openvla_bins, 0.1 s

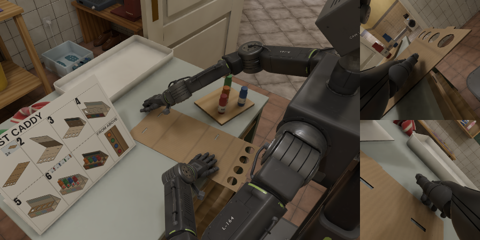R -102 -23 1186, -9 66 75, -84 -45 30, 0, tips 54 80 67, 19 68 88, 4 71 93, -11 66 89, -26 58 77. L 76 206 999, 10 58 81, -58 69 -42, 25, tips 46 -87 62, 21 -119 84, 4 -130 84, -17 -125 79, -34 -103 71. Base. Camera 838, 1 -69 -72

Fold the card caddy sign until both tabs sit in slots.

132 130 126 128 128 128 0 128 128 128 128 128 128 128 128 128 128 128 128 128 128 128 131 129 126 128 128 128 71 128 128 128 128 128 128 128 128 128 128 128 128 128 128 128 128 128 128
